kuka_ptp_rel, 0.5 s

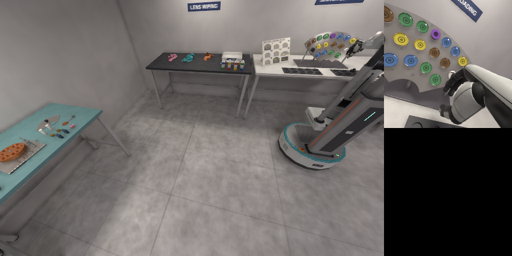R joints 18 -7 91 -4 50 -20, 644 -135 1025, 30 0 -95, 93 -23 29, 36, tips 21 38 176, 34 95 178, 9 95 178, -14 57 94, -30 55 84. Torso joints 203. Base. Camera -1325 1146 1618, 65 21 -73, 25 -97 -6

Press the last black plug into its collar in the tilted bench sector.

PTP_REL {A1 6.15, A2 8.71, A3 -7.46, A4 -14.37, A5 12.43, A6 8.56}
